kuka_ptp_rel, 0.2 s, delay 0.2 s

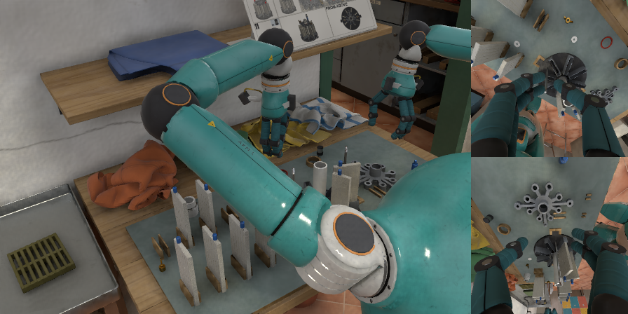R joints 98 94 -48 117 117 -90 -128, 428 -251 188, 0 26 -97, -100 0 0, 69, tips 0 -44 146, 12 42 147, -12 43 146. L joints 144 60 -88 103 -59 91 18, 446 81 237, -1 0 -100, 57 -82 0, 13, tips 0 15 145, 12 -15 147, -12 -14 146. Torso joints 381. Base. Camera -257 574 753, 74 -41 -53, -51 -86 -6

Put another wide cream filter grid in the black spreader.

R: PTP_REL {A1 0.04, A2 0.08, A3 0.04, A4 -0.01, A5 0.07, A6 -0.03, A7 -0.05}
R: GRIP(69.6)
L: PTP_REL {A1 -2.19, A2 4.44, A3 0.37, A4 -0.66, A5 -1.89, A6 0.99, A7 -12.88}
L: GRIP(13.3)
